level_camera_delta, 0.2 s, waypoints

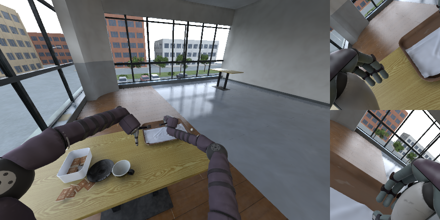R 7 626 881, -8 91 41, -19 -42 89, 14, tips 15 27 139, 21 57 140, 4 57 140, -13 57 136, -28 60 121. L -191 508 563, -4 99 13, 32 13 -94, 80, tips 15 6 140, 21 -89 140, 4 -89 140, -12 -90 136, -27 -92 121. Camera 678, 0 47 88, 100 0 0

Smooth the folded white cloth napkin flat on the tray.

R480523509503501501501t500500500i500500500 L486490466495498499500t500500500i500500500m500500500r500500500l500500500
